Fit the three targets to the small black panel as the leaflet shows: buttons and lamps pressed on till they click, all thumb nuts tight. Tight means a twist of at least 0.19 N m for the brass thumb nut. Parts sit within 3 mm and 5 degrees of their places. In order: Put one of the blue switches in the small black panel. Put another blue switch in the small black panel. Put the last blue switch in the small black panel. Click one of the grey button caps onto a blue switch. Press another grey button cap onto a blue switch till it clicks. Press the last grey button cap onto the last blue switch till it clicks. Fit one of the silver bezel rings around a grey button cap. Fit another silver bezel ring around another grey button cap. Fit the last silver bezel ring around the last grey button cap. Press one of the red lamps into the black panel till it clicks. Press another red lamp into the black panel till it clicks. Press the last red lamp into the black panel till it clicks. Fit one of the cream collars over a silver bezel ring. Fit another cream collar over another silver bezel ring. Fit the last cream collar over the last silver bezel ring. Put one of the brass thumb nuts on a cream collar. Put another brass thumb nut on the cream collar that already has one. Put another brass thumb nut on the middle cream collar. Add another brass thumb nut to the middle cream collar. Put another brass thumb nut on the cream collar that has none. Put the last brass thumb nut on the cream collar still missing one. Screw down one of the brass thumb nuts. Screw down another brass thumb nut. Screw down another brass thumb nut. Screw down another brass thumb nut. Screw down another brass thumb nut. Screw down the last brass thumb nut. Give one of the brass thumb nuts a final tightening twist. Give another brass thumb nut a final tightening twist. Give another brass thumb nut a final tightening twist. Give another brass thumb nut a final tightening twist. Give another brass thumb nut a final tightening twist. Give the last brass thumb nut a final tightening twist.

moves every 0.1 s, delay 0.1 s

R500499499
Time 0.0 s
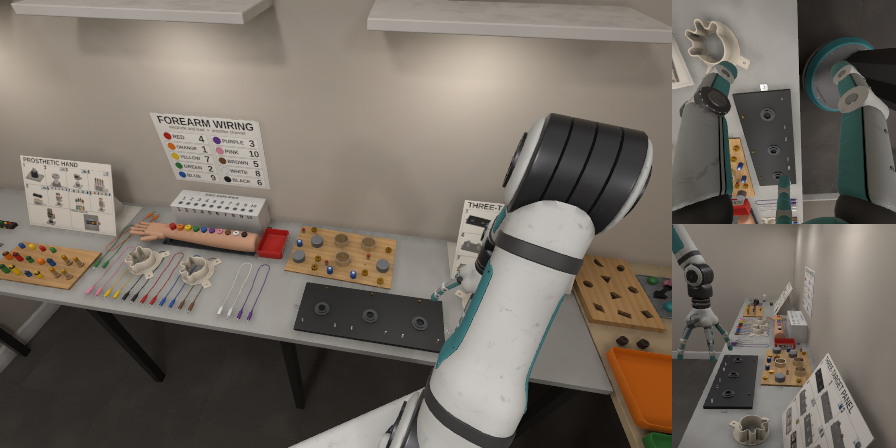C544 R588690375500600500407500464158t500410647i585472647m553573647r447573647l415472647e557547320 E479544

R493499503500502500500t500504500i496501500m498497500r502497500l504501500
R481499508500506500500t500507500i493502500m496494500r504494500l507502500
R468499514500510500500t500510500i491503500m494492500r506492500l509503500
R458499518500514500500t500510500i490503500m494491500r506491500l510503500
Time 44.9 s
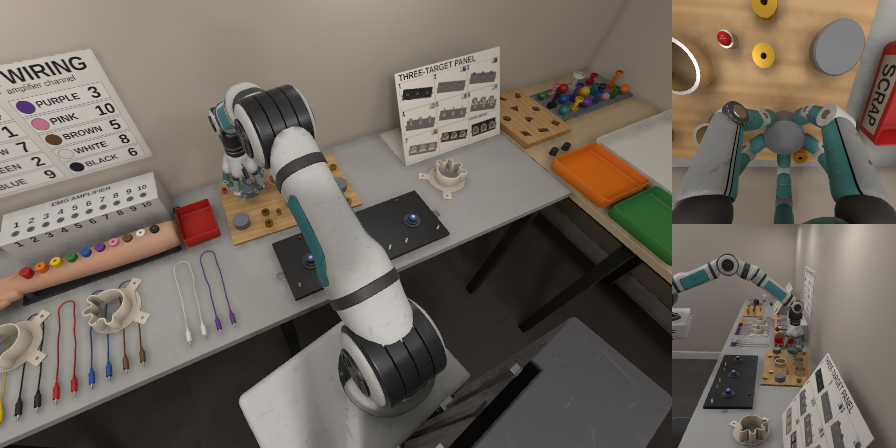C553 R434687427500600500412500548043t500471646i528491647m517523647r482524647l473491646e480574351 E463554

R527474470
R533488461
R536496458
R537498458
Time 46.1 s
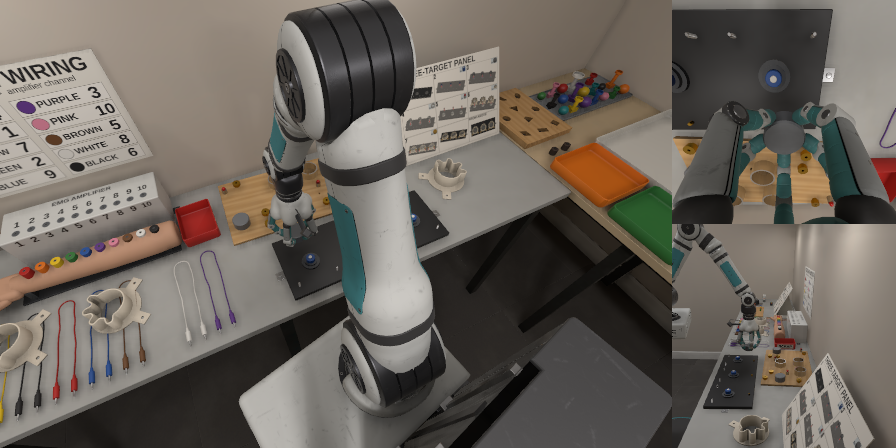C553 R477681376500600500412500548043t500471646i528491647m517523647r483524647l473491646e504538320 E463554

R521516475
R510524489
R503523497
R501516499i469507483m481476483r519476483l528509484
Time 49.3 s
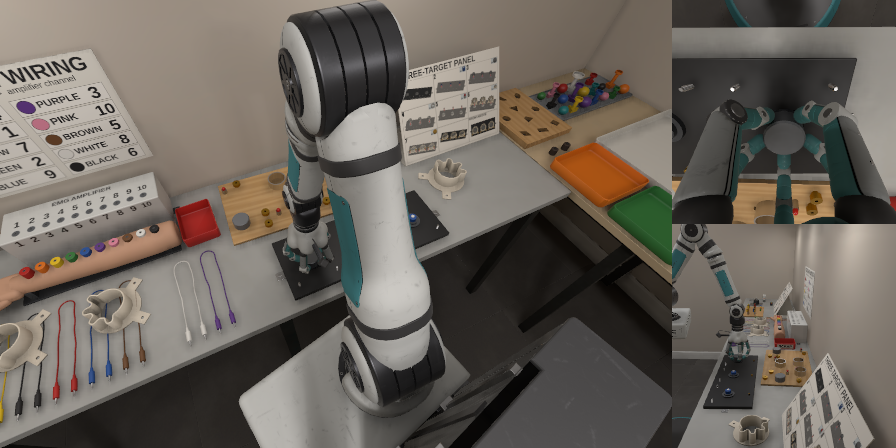C553 R483695369500600500412500548049t500467646i531491647m519526646r481526646l470490646e502541327 E463554

Rt500494500i506498499r495506500l493497500
Rt500498500i503498499m502503500r497504500l496498500
Rr499501500
hold
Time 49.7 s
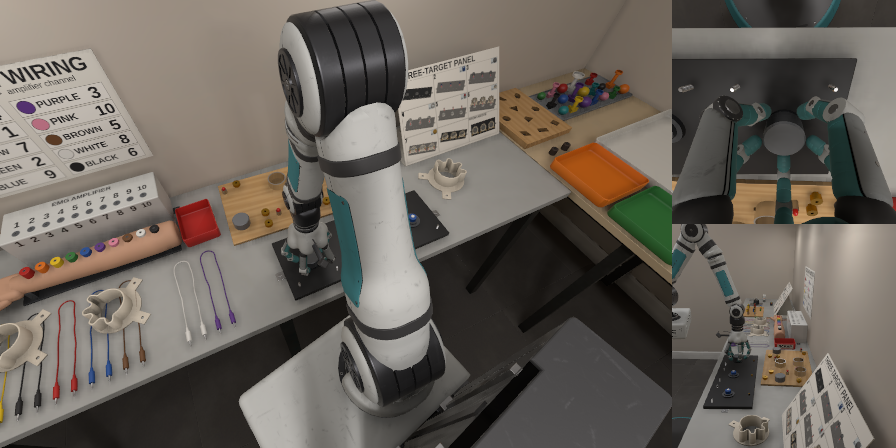C553 R483695369500600500412500548059t500463646i536488646m522530646r477531646l464488646e502541327 E463554

hold
R501487500
R498475501
R487471508l500501500
R474475517
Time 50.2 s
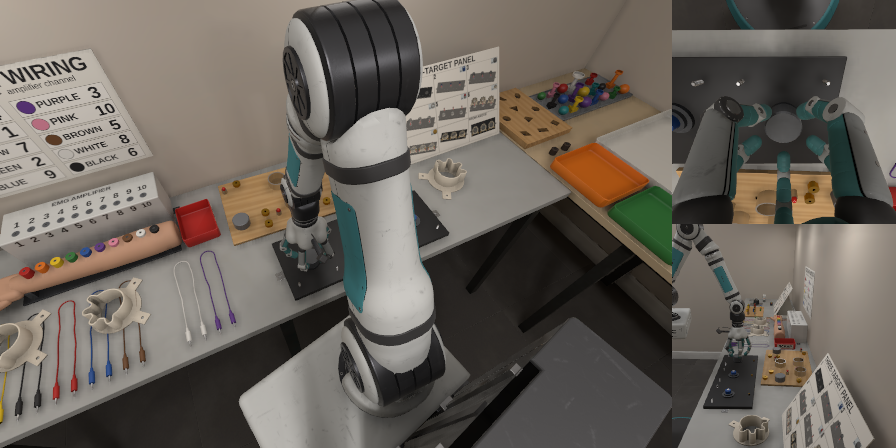C553 R480687371500600500412500548059t500463646i536488646m522530646r478530646l464488646e503538321 E463554

R464485523
R459494526
R457498527
R458499527
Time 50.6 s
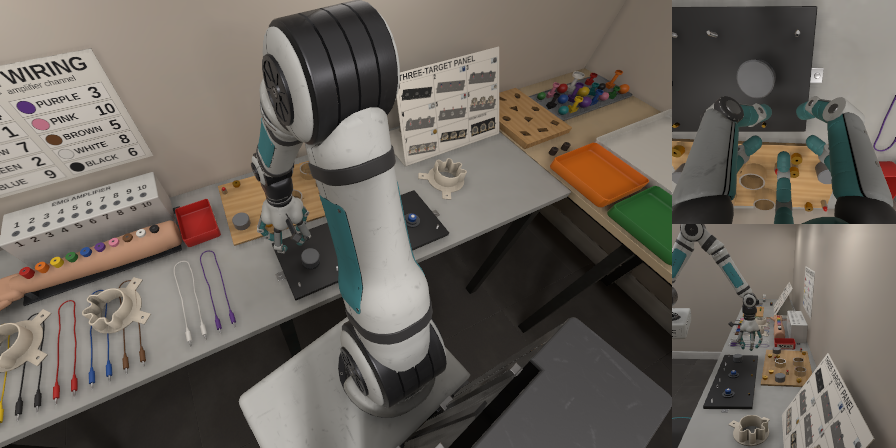C553 R461683383501600499412501548059t500463646i536488646m522530646r478530646l464489646e497542325 E463554

R458499527
R458499527
R458499527
R459500527
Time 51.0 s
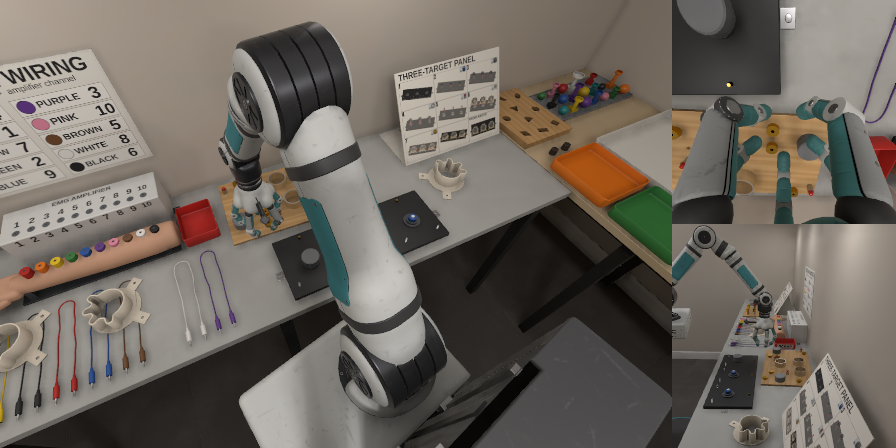C553 R445683393501600499412501548059t500463646i536488646m522530646r478530646l464489646e487550333 E463554

R462501524
R468503520
R479507513
R489511507
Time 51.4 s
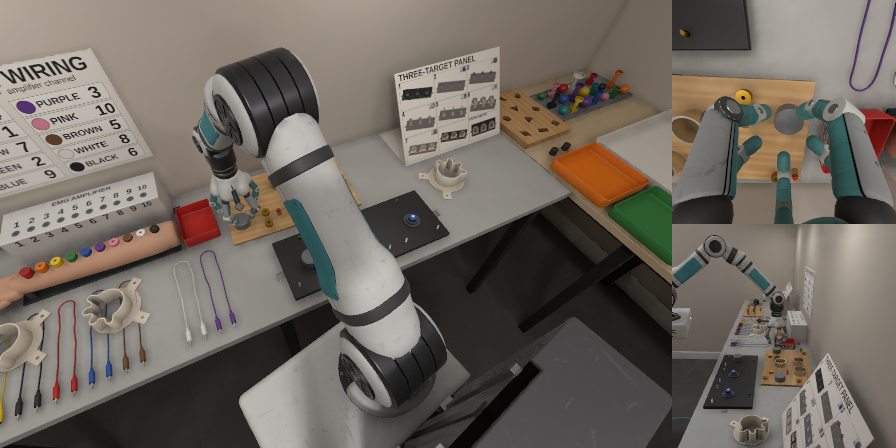C553 R431684402501600499412501548059t500463646i536488646m522530646r478530646l464489646e480559338 E463554

R497508503
R500502501
hold
hold
R502506499
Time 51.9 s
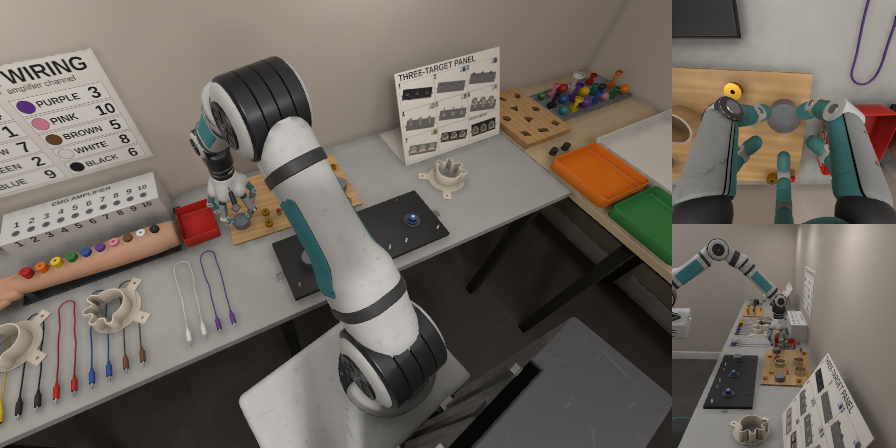C553 R429687402500600500412500548059t500463646i536488646m522530646r478530646l464489646e479561340 E463554

R502514499
R502519500
R501518500
R501514499
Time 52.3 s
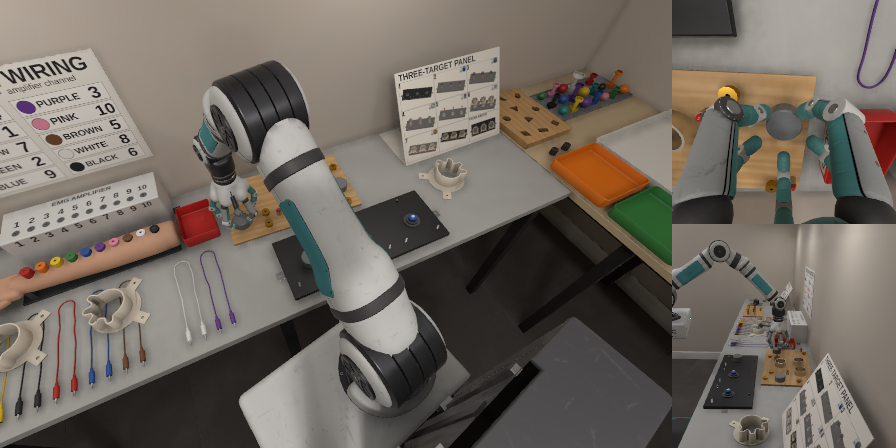C553 R430693402500600499412501548059t500463646i536488646m522530646r478530646l464489646e477564342 E463554

R501509499
hold
R501500500
Rt500501500m499499500r501499500l501500500
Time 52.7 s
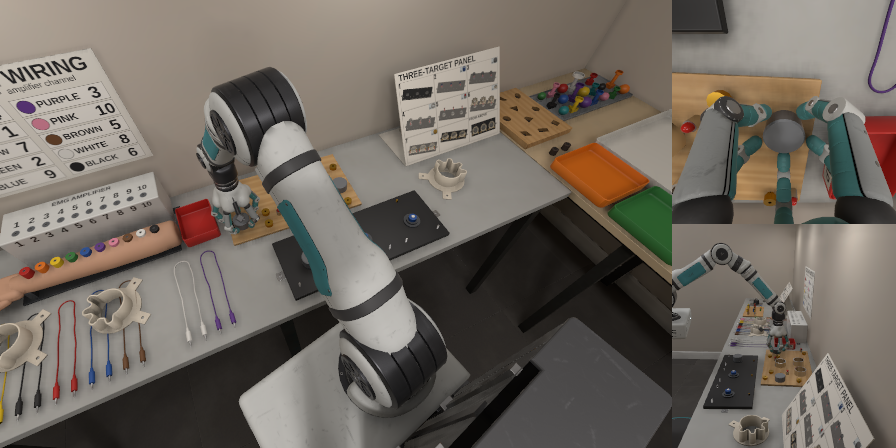C553 R430697402500600500412500548059t500463646i536488646m522530646r478530646l464489646e476566343 E463554

Rt500504500i496502500m497496500r503497500l504501500
Rt500508500i493503500m495494500r505494500l507502500
Rt500510500i490504500m494492500r506492500l510503500
Rt500502499i497501499m497497499r502497499l504501499
Rt500508496i489503495m492489494r507490495l512504495
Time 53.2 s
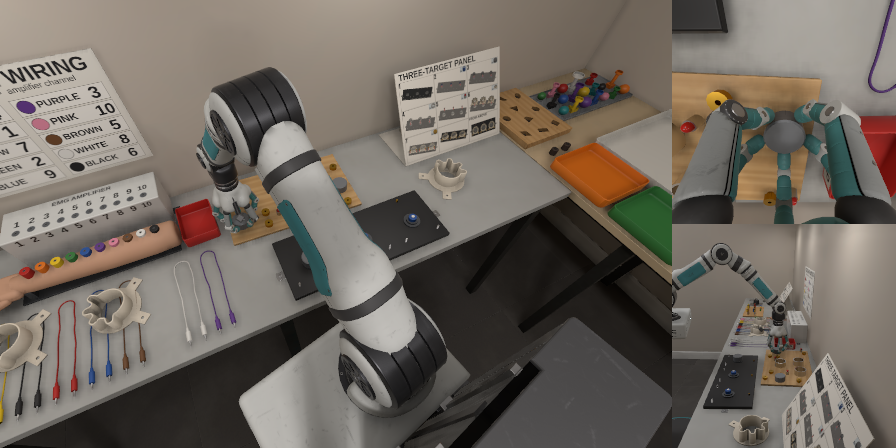C553 R430697402500600500412500548047t500469647i530491647m519526647r482525647l471491647e476566343 E463554

Rt500516492i479506489m486480487r513481488l521507489
Rt500520490i475508486m483476484r517478485l526508485
Rr516479486l525508486
Rm484478486
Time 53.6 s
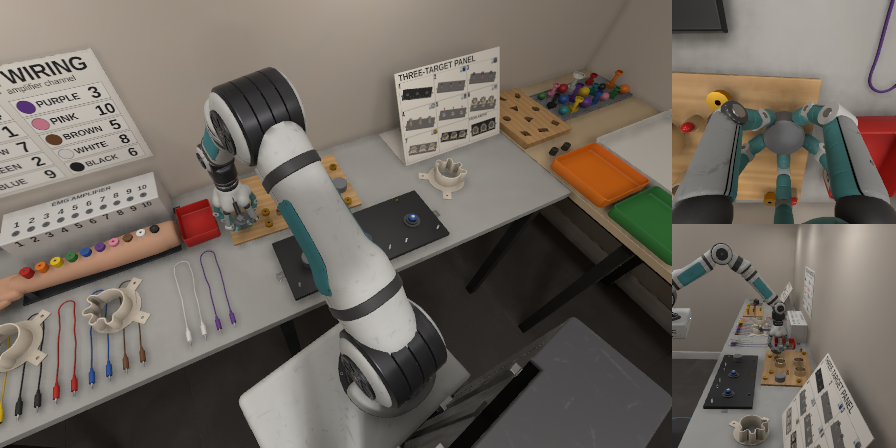C553 R430697402500600500412500548043t500470645i528491645m518524645r483523645l472491645e476566343 E463554

hold
Ri477508488
hold
R502497500
R502486500
R503473499
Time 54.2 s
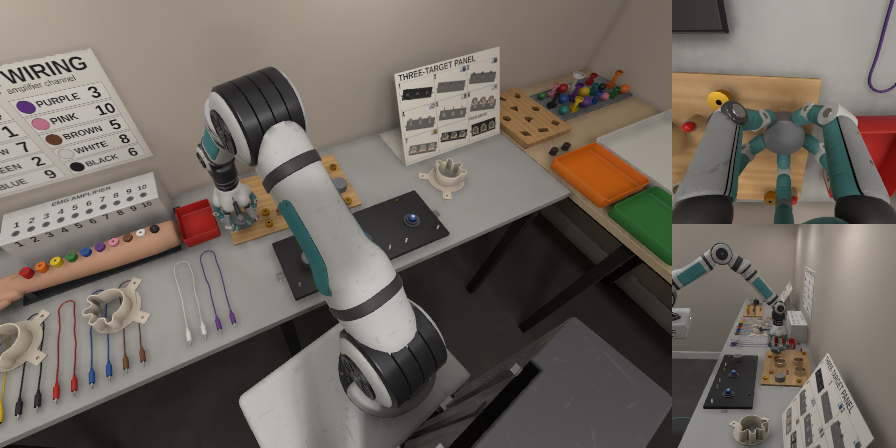C553 R430695402500600500412500548043t500470645i528491645m518524645r482523645l472491645e477564342 E463554

R514464497
R528464495
R542475493
R551488491
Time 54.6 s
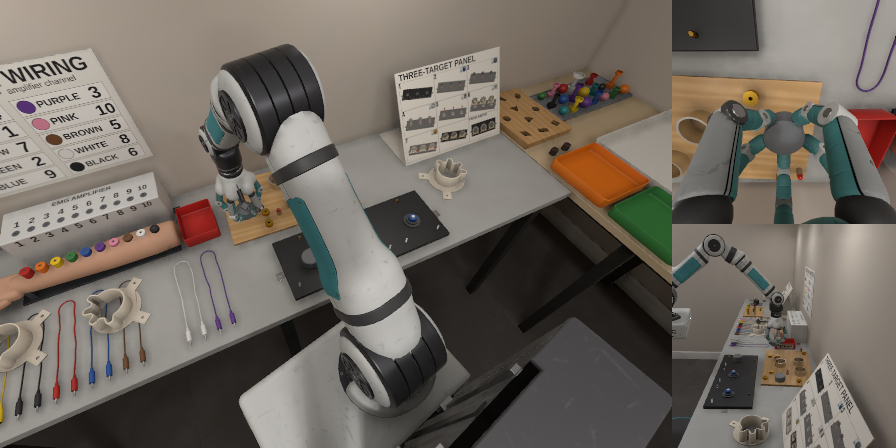C553 R440681401500600500412500548043t500471645i528491645m518524645r483523645l472491645e486553336 E463554

R556497491
R556499491500500500500m483479486r516480487l525506487
R556499490
R556499489
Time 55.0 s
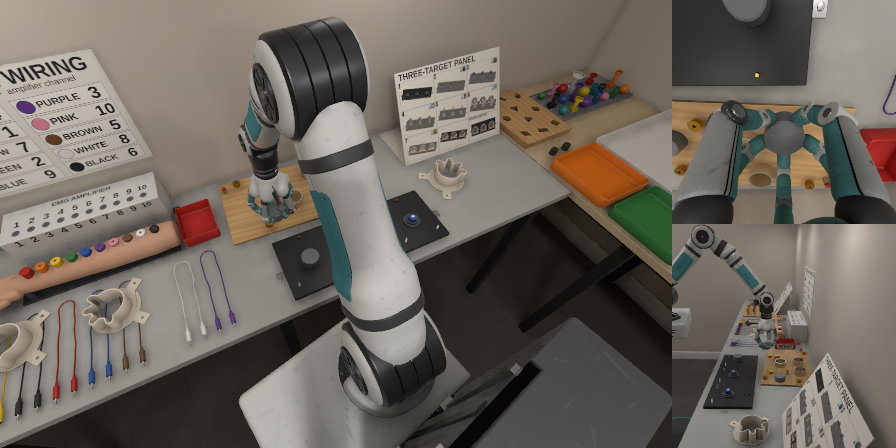C553 R467680396499600500412499548043t500471645i528491645m518524645r482523645l472491645e497546332 E463554

R556499490
R556500490
R556500490
R556499490
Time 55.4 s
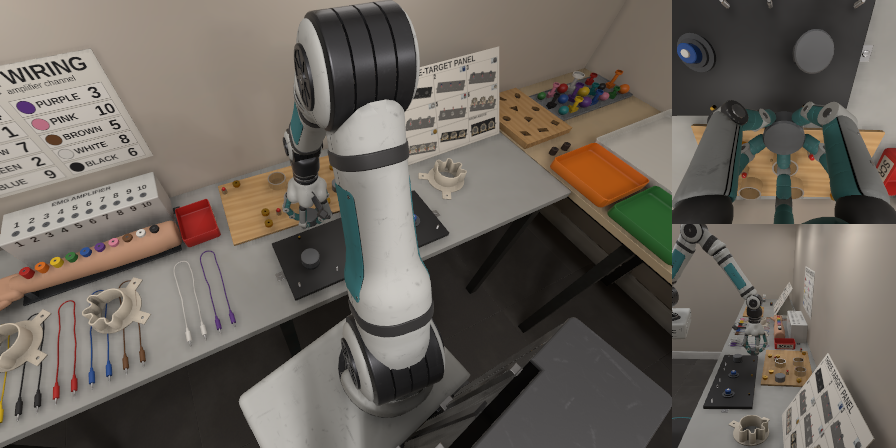C553 R488681392499600500412499548043t500471645i528491645m518524645r482523645l472491645e507541328 E463554

R556499490
R555500490
R553503490
R549507491
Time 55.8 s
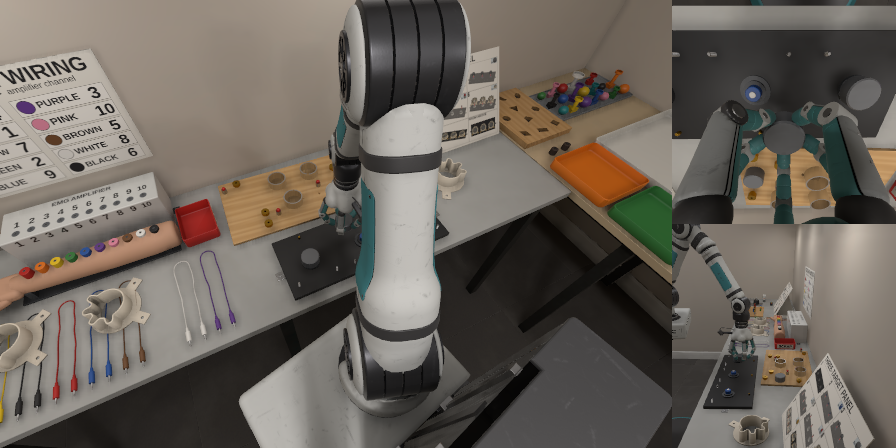C553 R511681388499600500412499548043t500471645i528491645m518524645r482523645l472491645e517539325 E463554

R533517494
R515525497
R504523499
R500515500
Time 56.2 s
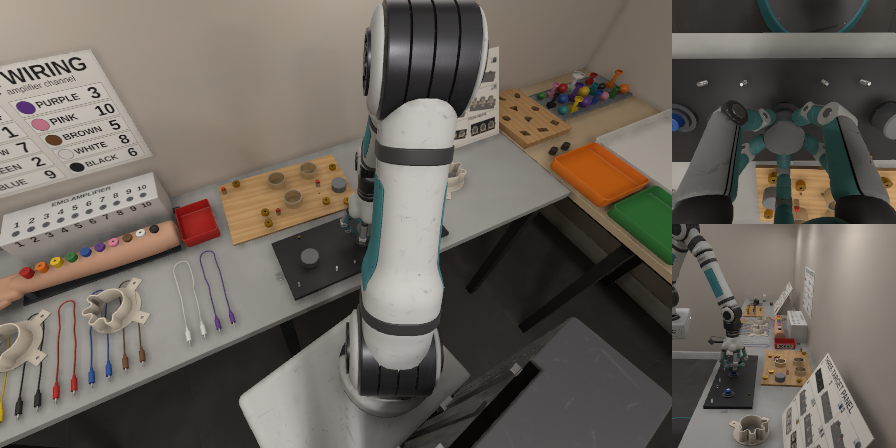C553 R520690386499600500412500548043t500471645i528491645m518524645r482523645l472491645e520542331 E463554

R500507500
R500502499
hold
hold
hold
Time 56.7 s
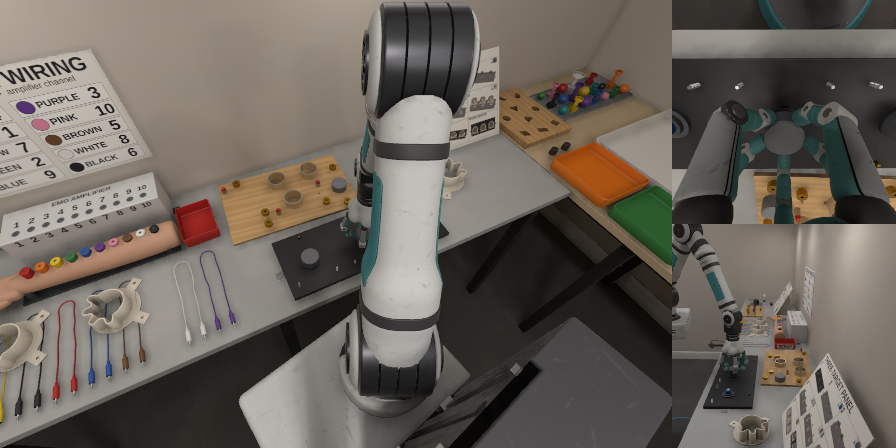C553 R520692387500600500412500548043t500471645i528491645m518524645r482523645l472491645e520543333 E463554

hold
hold
R499499499
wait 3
R501500500
R501501500500500499500
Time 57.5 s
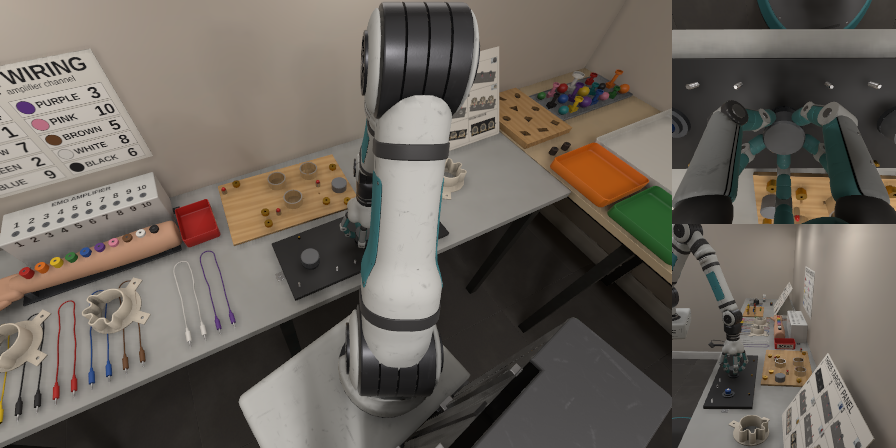C553 R520692387500600500412500548043t500471645i528491645m518524645r482523645l472491645e520543333 E463554

R500502499
R500504499
R501505499
R501505499
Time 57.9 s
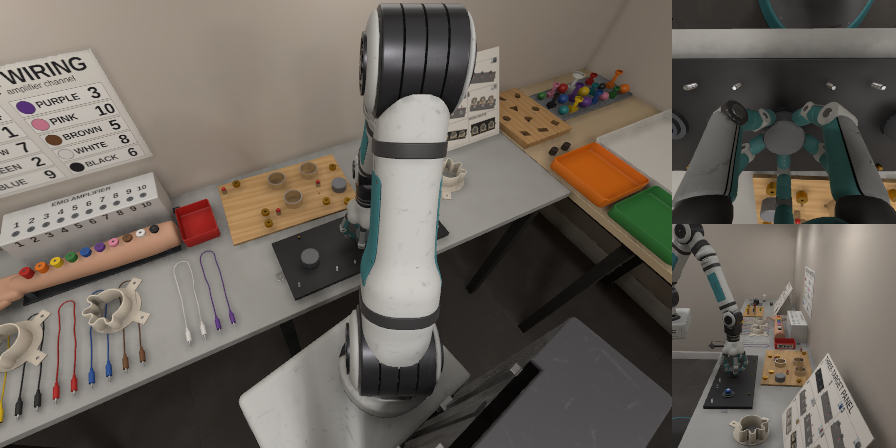C553 R520694387501600500412501548043t500471645i528491645m518524645r482523645l472491645e520544335 E463554

R500505499
R500505499
R500508499i478509488r517481487l526506486
R500509499
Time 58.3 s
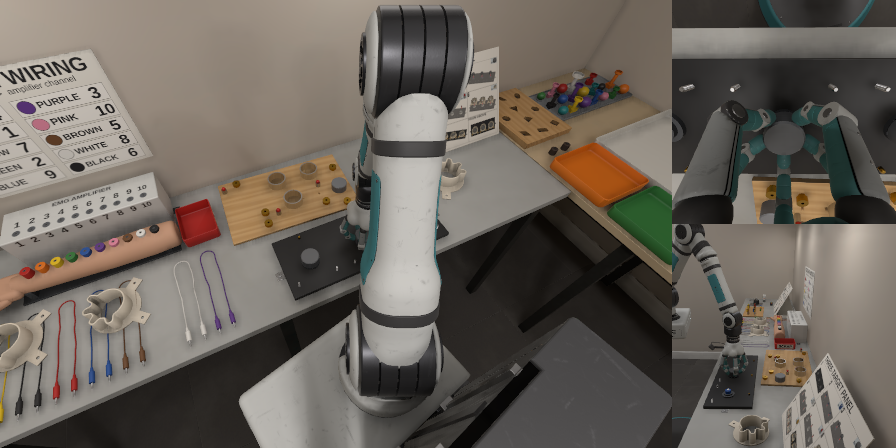C553 R520695387501600500412501548043t500471645i528491645m518524645r483523645l472491645e519544336 E463554

R500499500i476508487m484478486r516479486l525508486
hold
hold
hold
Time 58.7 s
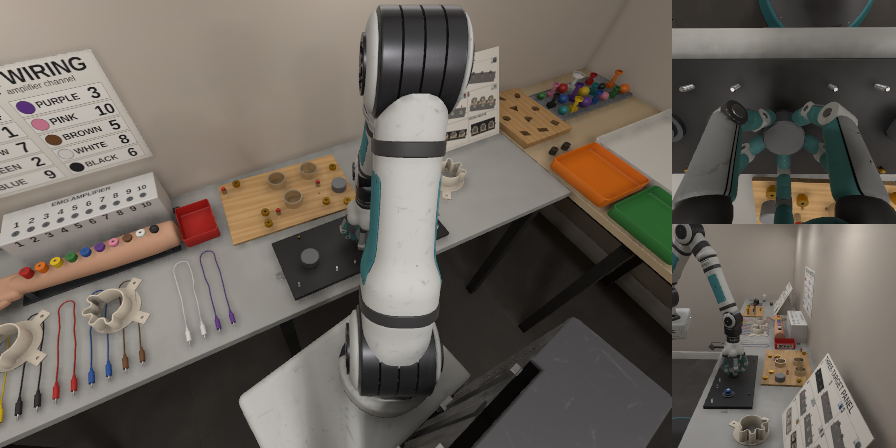C553 R520695387501600500413501548045t500469646i529490645m519524646r482524645l471491645e519544335 E463554

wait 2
Rt500510496i487504494m491488494r508489494l513504494
Rt500501500i499500500m500499500r500499500l501500500
Rt500499500i501500500m500501500r500501500l499500500
Rm500501500r500501500
Rt500500499m500501500
Rt500500499i501500500r500501500l499500500
R501500499t500497500i502499500m502502500r498502500l497499500
Rt500497500i503499500r498503500
Rr499502500
Rm501502500r499502500l498499500
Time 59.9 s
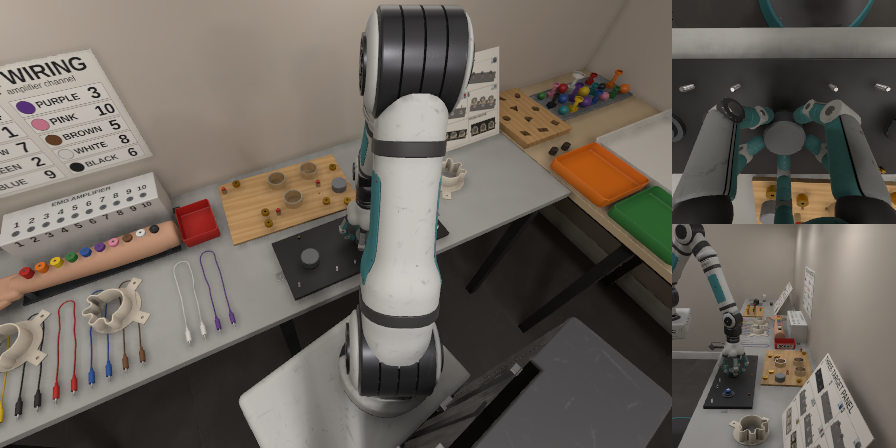C553 R520695386501600500412501548053t500465645i532489645m521527646r480527645l468490645e520544335 E463554

Rt500498501i502500501r499502501l498499501
Ri502500501m501502501l498499501
Rt500498501i503500501m501502501r499502501l498499501
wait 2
R500488500r499501500l499500500
R499476504
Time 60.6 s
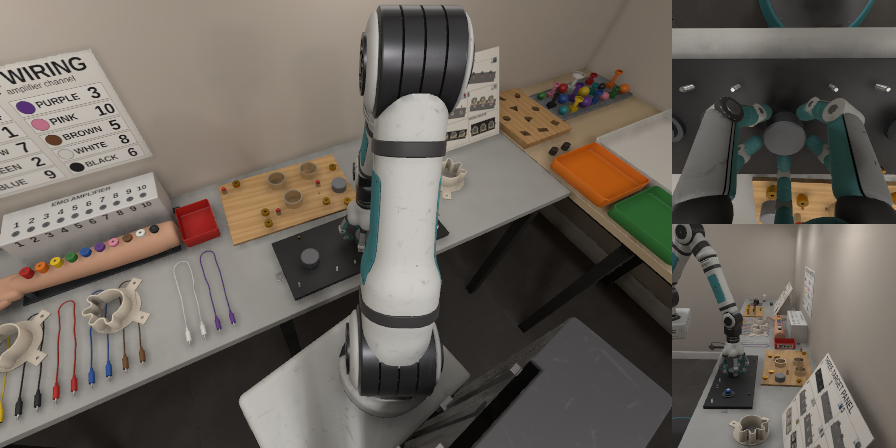C553 R520693386501600500412501548058t500463646i535489646m522530647r479530646l465489646e519543333 E463554

R494475519
R488482535
R485491545
R484497548
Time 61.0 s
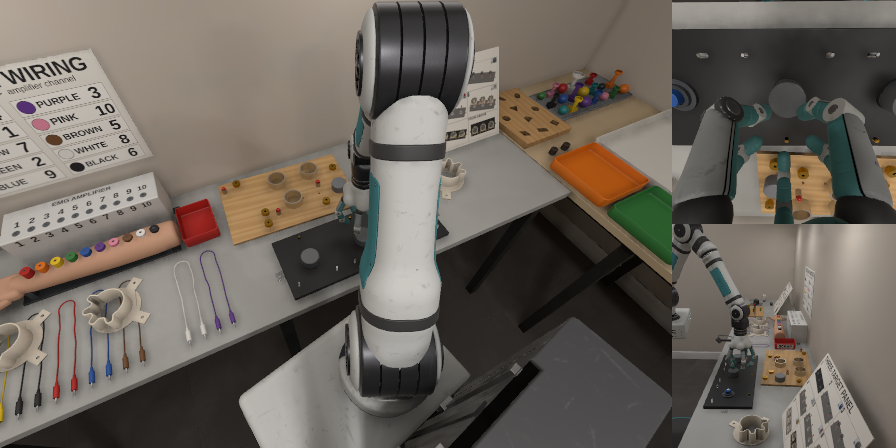C553 R516685400501600500412501548058t500463646i535489646m522530647r478530646l465489646e518544335 E463554

R484499548
R485499548
R485500547501500501500
R485500546
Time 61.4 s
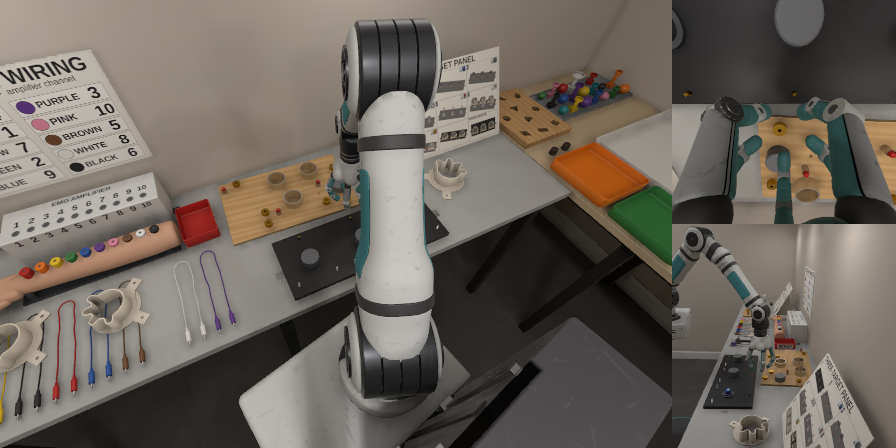C553 R509685421501600499412501548058t500463646i535489646m522530647r478530646l465489646e515553346 E463554

R486500543
R488500537
R491502527
R494504518
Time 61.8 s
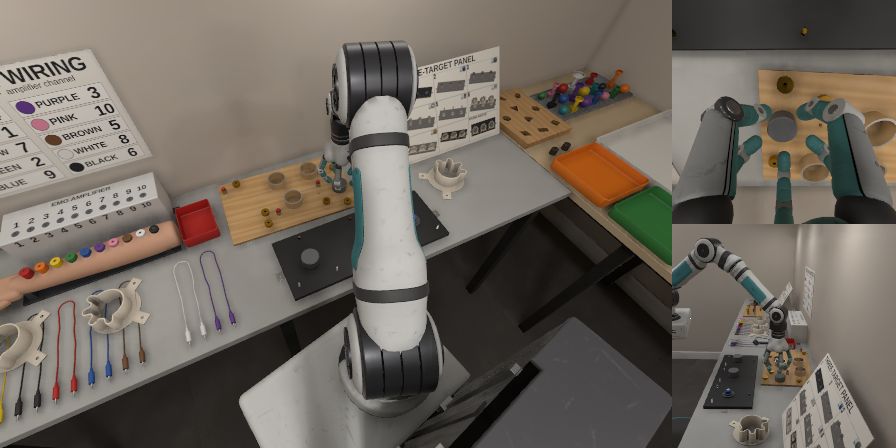C553 R503686437500600499412501548058t500463646i535489646m522530647r478530646l465489646e512563355 E463554

R497503508
hold
R500498499
hold
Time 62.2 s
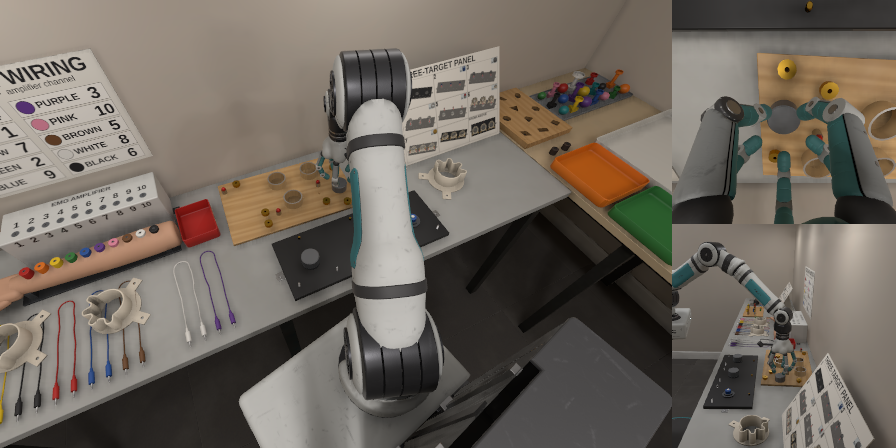C553 R503687439500600500412500548058t500463646i535489646m522530647r478530646l465489646e512565357 E463554

hold
hold
R501506499
R501514499
R501519499
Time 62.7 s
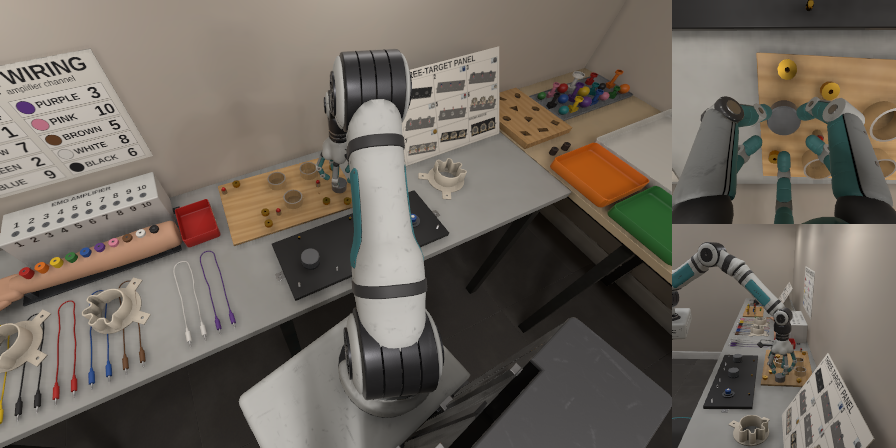C553 R503690439500600500412500548058t500463646i535489646m522530647r478530646l465489646e512566358 E463554

R500519499
R500514499
R500509499
hold
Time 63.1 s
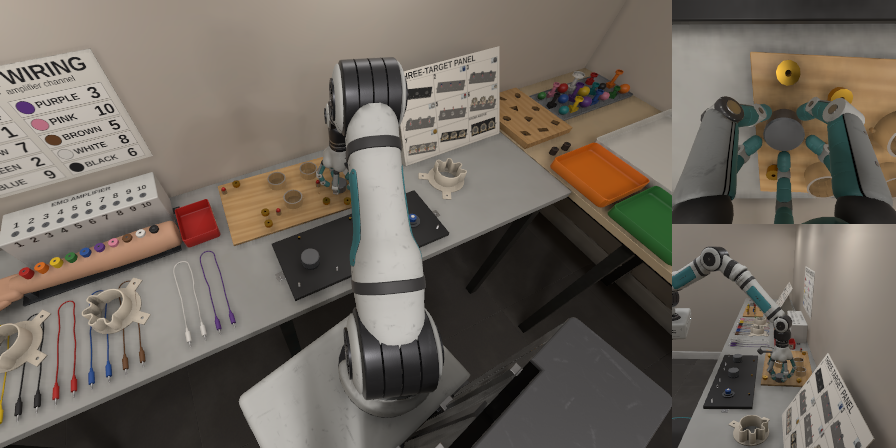C553 R503697439500600500412500548058t500463646i535489646m522530647r478530646l465489646e511570360 E463554

hold
Rt500501500i499500500m499499500r501499500l501500500
Rt500505500i496501500m497496500r503496500l505501500
Rt500508500i493502500m495493500r505493500l508502500
Rt500510500i490503500m497496500r506492500l510503500
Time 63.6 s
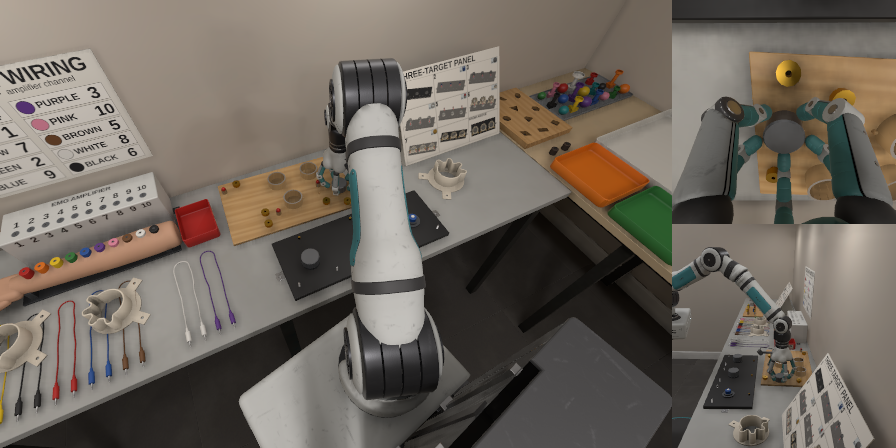C553 R503697439500600500412500548054t500466646i534489646m521528647r479529646l467489646e511570360 E463554

Rt500505500i496501500m497496500r503496500l504502500
Rt500501500i500499500m499498499r500499500l501500500
Rt500508496i490503495m492488494r507490495l511503495
Rt500517492i478507489m485480488r514481488l522507488
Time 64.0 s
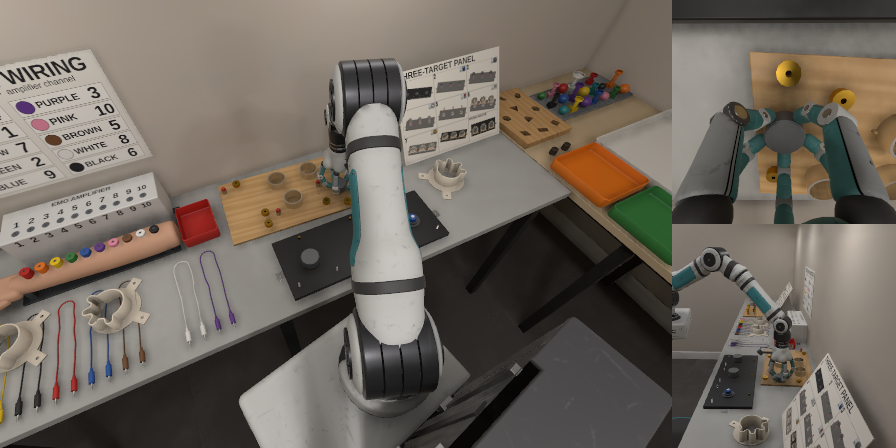C553 R503697439500600500412500548047t500469647i530490647m519526647r482525647l470490647e511570360 E463554

Rt500523488i471510484m481474483r518475483l529510483
Rt500522489i473509485r517477484l528509484
hold
hold
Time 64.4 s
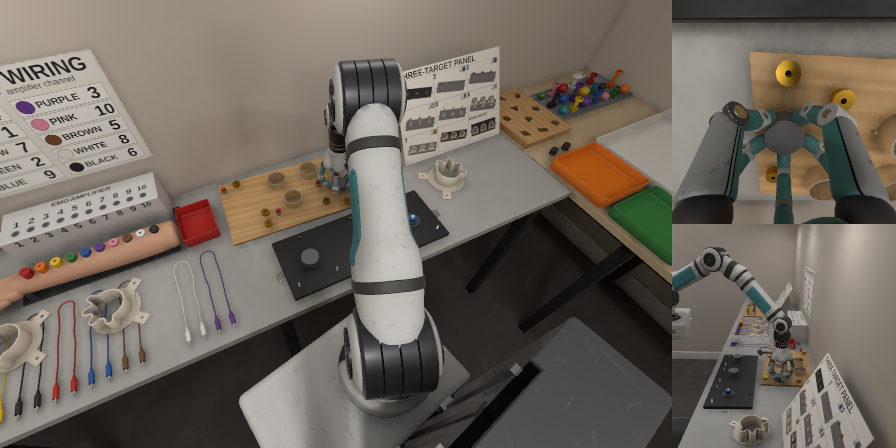C553 R503697439500600500412500548043t500471646i528491645m518524646r483523646l472491646e511570360 E463554

R500486499m482476484l528508484
R502472498
R510463493
R521464485
R533474478
